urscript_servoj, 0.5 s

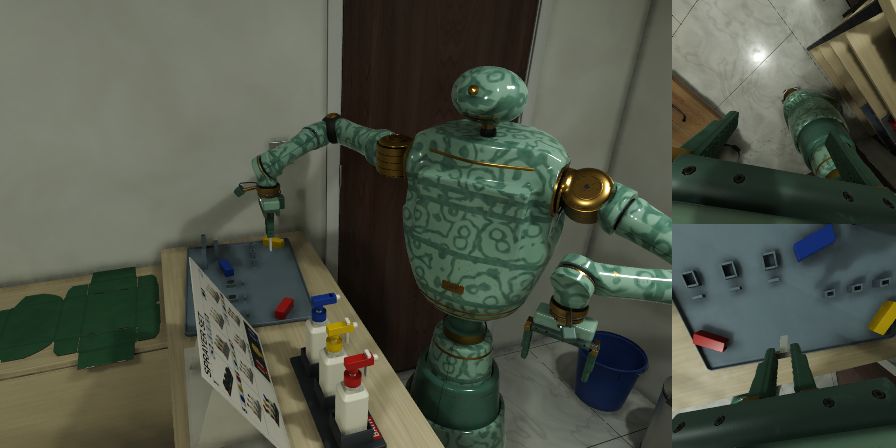R joints 89 118 -97 117 114 -94 67, 209 -566 1026, 0 -1 -100, -63 -78 1, 18. L joints 45 74 -60 144 104 -109 101, 270 282 992, 0 0 -100, 0 -100 0, 110. Torso joints 406. Base. Camera 1215 376 1694, -74 -52 -42, -58 82 1
servoj([1.5599, 2.0521, -1.6988, 2.0371, 1.9980, -1.6453, 1.1623]) # right
rq_move(213) # right
servoj([0.7921, 1.2944, -1.0488, 2.5105, 1.8089, -1.8966, 1.7681]) # left
rq_move(0) # left
set_torso([0.406])
set_base([0.000, 0.000, 0.0000])

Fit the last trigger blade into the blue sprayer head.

servoj([1.4896, 1.8251, -1.5031, 2.2484, 2.1108, -1.7920, 1.6435]) # right
rq_move(255) # right
servoj([0.7905, 1.2945, -1.0491, 2.5100, 1.8070, -1.8951, 1.7665]) # left
set_base([0.000, 0.000, -0.0002])
